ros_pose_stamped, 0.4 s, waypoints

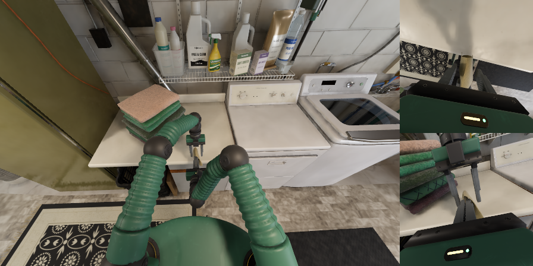R 530 43 105, 96 11 -25, 12 -99 0, 2. L 570 43 94, -25 -4 -97, 12 -99 1, 54. Base. Head 4 49. Camera 113 -22 837, 65 6 -76, 7 -100 -2
right_pose: {position: {x: 0.5304, y: 0.0435, z: 0.1053}, orientation: {x: -0.790, y: -0.047, z: -0.611, w: 0.035}}
right_gripper: {position: 0.0019}
left_pose: {position: {x: 0.5699, y: 0.0428, z: 0.0937}, orientation: {x: 0.990, y: 0.059, z: -0.124, w: 0.010}}
left_gripper: {position: 0.0537}
base: {forward: 0.0000, left: 0.0000, turn_left: 0.000}
head: {pan: 0.070, tilt: 0.857}

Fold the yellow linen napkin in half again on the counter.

right_pose: {position: {x: 0.5303, y: 0.0435, z: 0.1054}, orientation: {x: -0.790, y: -0.048, z: -0.611, w: 0.035}}
right_gripper: {position: 0.0000}
left_pose: {position: {x: 0.5658, y: 0.0479, z: 0.0875}, orientation: {x: 0.990, y: 0.059, z: -0.124, w: 0.010}}
left_gripper: {position: 0.0297}
base: {forward: -0.0001, left: 0.0000, turn_left: 0.000}
